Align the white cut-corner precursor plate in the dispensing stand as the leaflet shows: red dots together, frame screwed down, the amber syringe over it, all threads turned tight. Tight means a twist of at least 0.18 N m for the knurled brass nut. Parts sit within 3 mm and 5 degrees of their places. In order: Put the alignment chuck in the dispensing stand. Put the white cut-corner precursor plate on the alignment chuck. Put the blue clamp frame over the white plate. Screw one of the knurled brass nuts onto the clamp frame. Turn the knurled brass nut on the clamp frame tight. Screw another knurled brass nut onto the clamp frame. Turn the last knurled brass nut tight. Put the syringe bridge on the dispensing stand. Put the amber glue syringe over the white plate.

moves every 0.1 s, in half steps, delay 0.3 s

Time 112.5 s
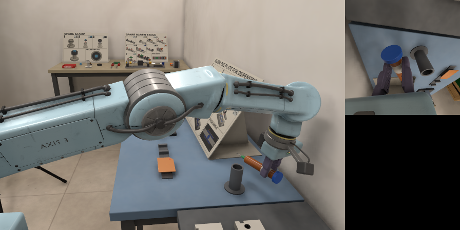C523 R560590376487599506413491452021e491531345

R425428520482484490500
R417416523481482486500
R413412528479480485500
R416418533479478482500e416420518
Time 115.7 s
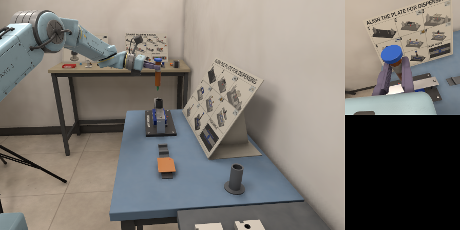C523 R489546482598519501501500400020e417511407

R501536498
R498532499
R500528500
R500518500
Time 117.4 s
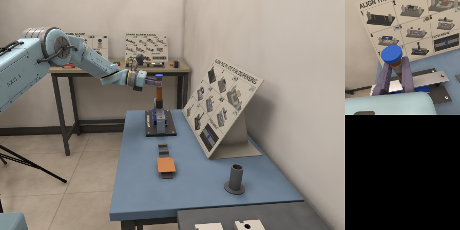C523 R490562484598518502502500400021e418519411

R500510500
R500510500
R500510500
R500510500
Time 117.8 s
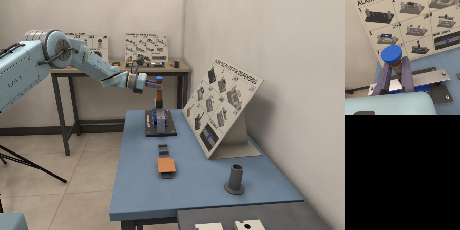C523 R490565484598518502502500400021e418521412

R500512500
R500512500
R499512502
R499510502
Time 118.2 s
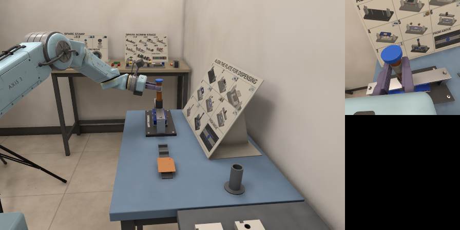C523 R490567484598518502502500400021e418522412

R500510500
hold
R500504500
hold
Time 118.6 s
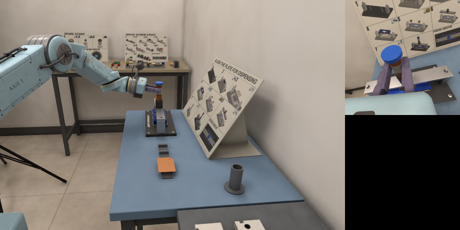C523 R490570484598518502502500400021e418524413

hold
R500500500
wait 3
R500500500500500500515
R501502498
hold
R501502498
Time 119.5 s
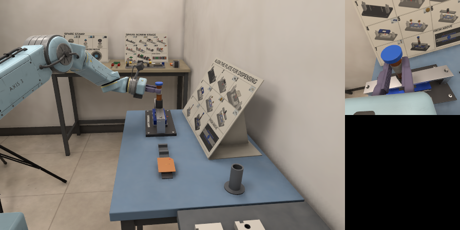C523 R490570484598518502502500400021e418524413

hold
R500500494
R497500492
R488498492
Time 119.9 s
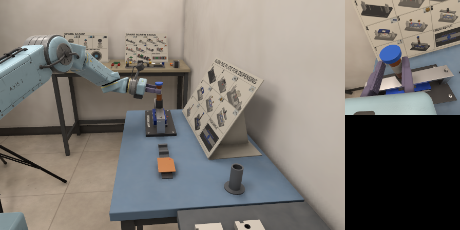C523 R490570483598518502502500400036e418524413

R477496496
R457492498
R440484499
R433472498
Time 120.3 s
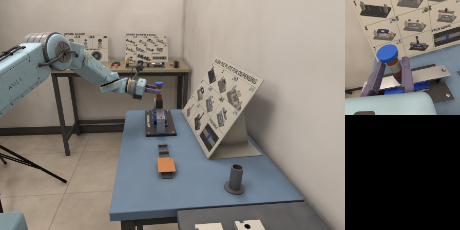C523 R489570482598518502502500400036e417522412

R439462497
R454444498
R469436499e485460484
R487446500e496472486
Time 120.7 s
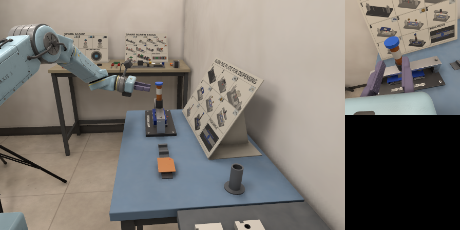C523 R477567482598518503503500400036e409517412

R497464500e498482490
R500480500e498492496
R500492500e500498500
hold
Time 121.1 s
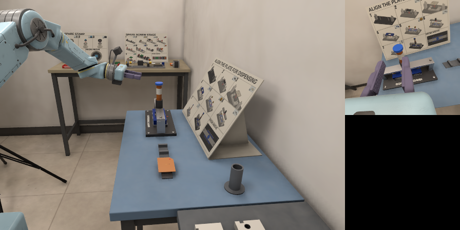C523 R470554481598518502502500400036e405509409

hold
hold
hold
hold
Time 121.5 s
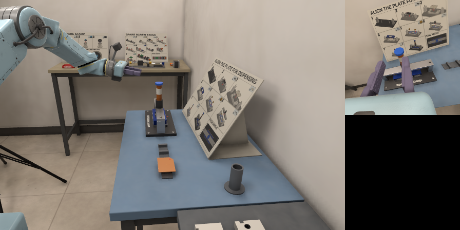C523 R470552481598518502502500400036e405508408

hold
hold
hold
hold
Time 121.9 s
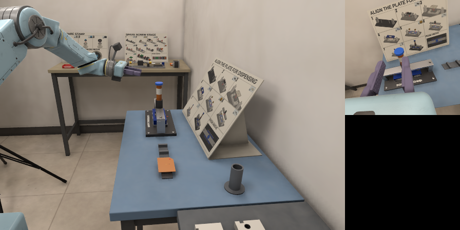C523 R470552481598518502502500400036e405508408

hold
hold
hold
hold
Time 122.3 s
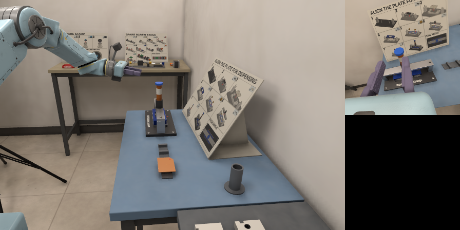C523 R470552481598518502502500400036e405508408

done
